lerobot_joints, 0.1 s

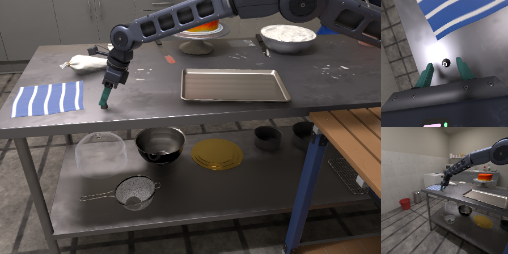R joints -80 66 -17 49 27 44 156, 433 955 878, 4 42 -91, 100 -10 0, 56. Camera -604 842 1411, 83 -14 -54, -16 -99 1
{"j1.pos": -79.8, "j2.pos": 65.6, "j3.pos": -16.8, "j4.pos": 48.8, "j5.pos": 27.4, "j6.pos": 44.3, "j7.pos": 155.6, "grip.pos": 51}

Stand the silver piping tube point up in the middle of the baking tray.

{"j1.pos": -79.7, "j2.pos": 67.1, "j3.pos": -16.7, "j4.pos": 47.7, "j5.pos": 27.5, "j6.pos": 43.7, "j7.pos": 155.7, "grip.pos": 51}
